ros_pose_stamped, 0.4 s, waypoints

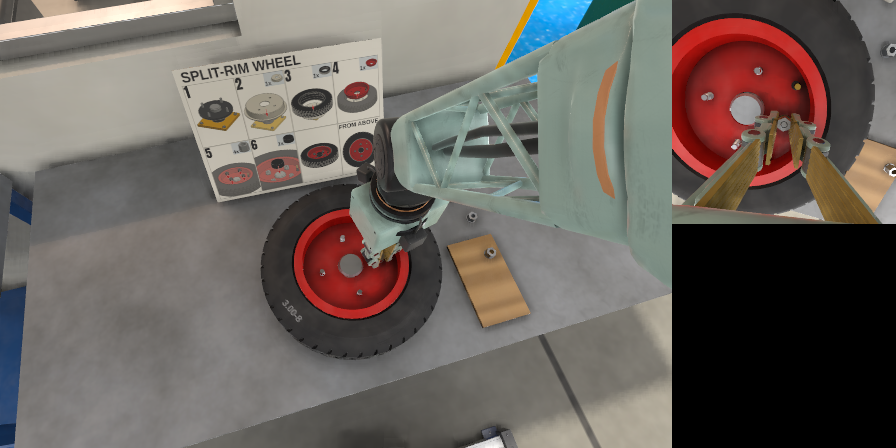R 614 -254 894, 0 0 -100, -7 -100 0, 18. Base. Camera 450 -39 1575, 35 -23 -91, -52 -85 1
pose: {position: {x: 0.6140, y: -0.2535, z: 0.8941}, orientation: {x: 0.999, y: -0.036, z: 0.001, w: 0.001}}
gripper: {position: 0.0183}
base: {forward: 0.0000, left: 0.0000, turn_left: 0.000}

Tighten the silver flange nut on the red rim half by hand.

pose: {position: {x: 0.6130, y: -0.2534, z: 0.8940}, orientation: {x: 0.932, y: -0.362, z: 0.001, w: 0.001}}
gripper: {position: 0.0096}
base: {forward: 0.0000, left: -0.0001, turn_left: 0.000}
